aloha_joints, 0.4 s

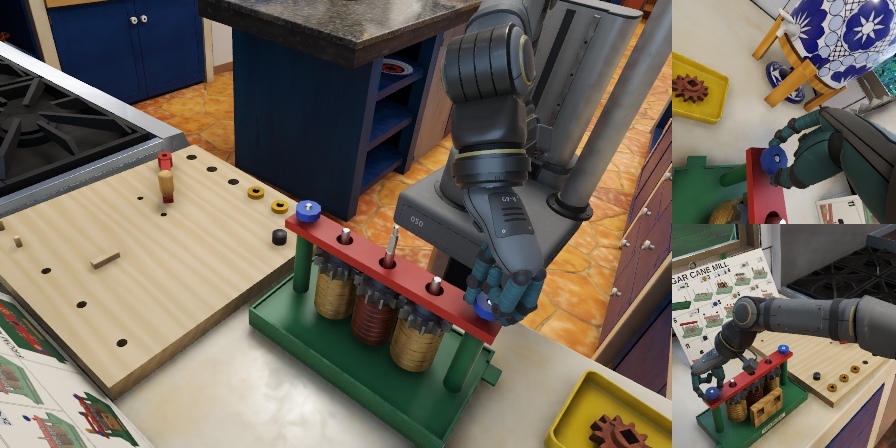R joints 1 16 20 90 23 48 -50, 504 205 164, 0 0 -100, 57 82 0, 8, tips 2 25 105, 24 53 106, 5 38 59. Torso joints 532. Base. Camera 846 267 471, -63 -48 -61, -67 74 11
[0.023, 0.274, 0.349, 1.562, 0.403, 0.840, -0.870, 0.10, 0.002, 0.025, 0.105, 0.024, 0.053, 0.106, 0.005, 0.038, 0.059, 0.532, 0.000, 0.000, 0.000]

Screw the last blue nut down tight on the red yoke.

[0.023, 0.273, 0.348, 1.565, 0.402, 0.840, -0.869, 0.00, 0.015, 0.033, 0.102, 0.014, 0.043, 0.102, 0.005, 0.038, 0.059, 0.532, 0.000, 0.000, 0.000]
